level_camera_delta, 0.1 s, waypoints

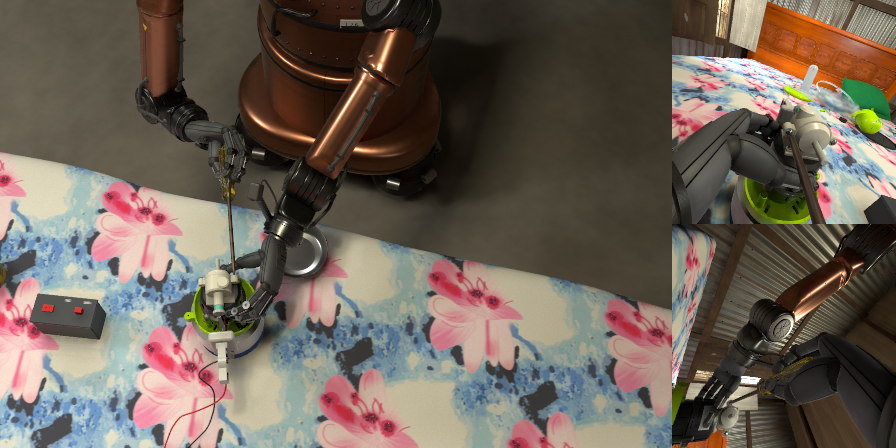R -162 1097 638, 20 13 -97, 84 -54 10, 10, tips 14 27 104, 18 47 104, 4 53 105, -10 44 100. L -162 1135 453, -87 35 -35, -37 1 93, 56, tips 13 -4 106, 18 -72 105, 3 -72 105, -11 -76 102. Camera 1273, 1 89 45, 100 -1 0

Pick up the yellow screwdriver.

R501501498497499527490t495512496i500500500m500490496r501498499 L499501501500500500485t503458491i500526495m500513497r501507500
